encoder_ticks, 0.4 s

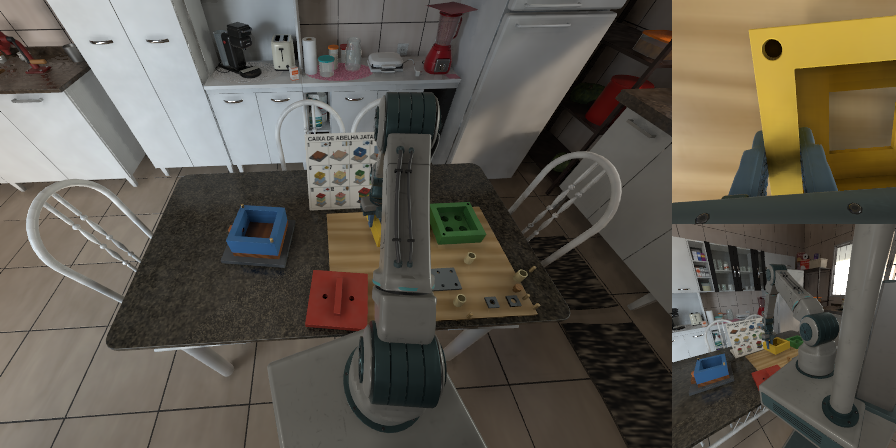R joints 22 51 -2 99 4 30 -19, 541 -212 85, 0 1 -100, -13 -99 -1, 22. Torso joints 592. Base. Camera -4 124 838, 60 -21 -77, -33 -95 0
2302,2626,2025,3177,2090,2392,1831,22,592,0,0,2048

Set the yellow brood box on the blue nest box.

2172,2556,1997,3196,2107,2444,1963,0,592,0,0,2048
